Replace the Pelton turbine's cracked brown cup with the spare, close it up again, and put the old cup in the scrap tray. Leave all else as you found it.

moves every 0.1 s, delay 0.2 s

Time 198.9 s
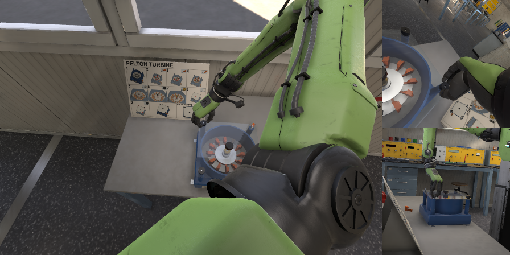C557 R514643348508599508405510469024t515527625i523566626m506567627r490543556e563528338 E463557

Ri500505499m500504499r500498508
Ri500501500
Rm500499500r500500504
R500500500500504500500i500499500
R501500500500508501500
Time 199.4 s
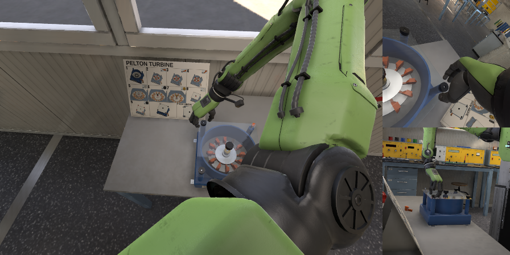C557 R514642348508599508405510469040t515520625i524574626m506574625r490540564e562528338 E463557

R501499500500511502500r500500501
R501500500499512502500
R500500500499513502500
R500500500499514502500
R500501500499515502500
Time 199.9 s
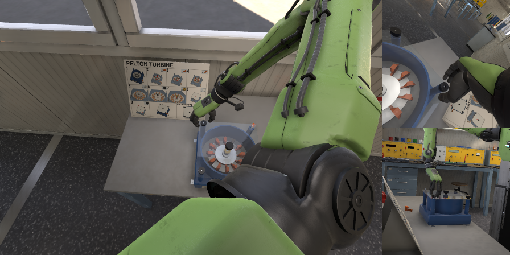C557 R514643348507600506401508485039t515520625i524573625m506574626r490540566e568530336 E463557

R500502500498516502500
R500502500498517503500
R500501500498518502500
R500500501499518501500
R500501501498518501500
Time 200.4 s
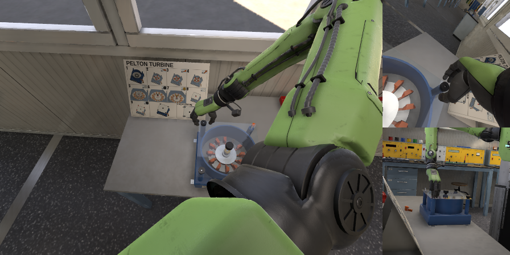C557 R513643348504600502401504514039t515520625i524573625m506574626r490540566e576534332 E463557

R500501501498519501500
R500500500498520501500
R500500500498519500500
R500500500498519499500
R499500500498519498500
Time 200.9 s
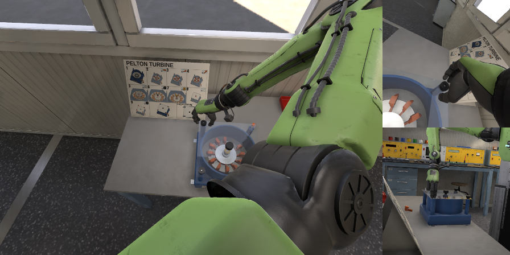C557 R513644348502600497412503547039t515520625i524573625m506574626r490540566e578536331 E463557

R498500501498519498500
R499500500499518498500
R499501500500518498500
R499500499501517498500
R499500499503516498500
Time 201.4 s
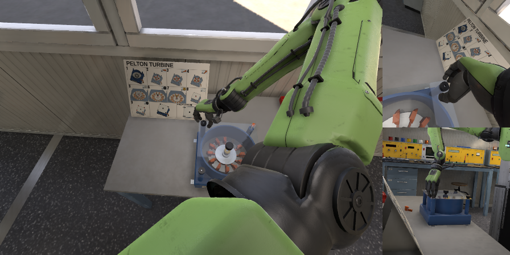C557 R513644349503600493433508574039t515520625i524573625m506574626r490540566e570532335 E463557

R499500499503515499500
R500500499503515501500
R501500500503514501500
R501500500503512502500
R500501499503511502500
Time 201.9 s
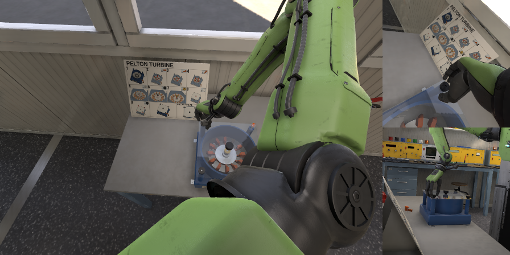C557 R513644349503600495455505589039t515520625i524573625m506574626r490540566e559530340 E463557

R500501499503509502500
R500500499501505501500
R500500500
hold
R500500500500500500500t500506500i500495500m500495500
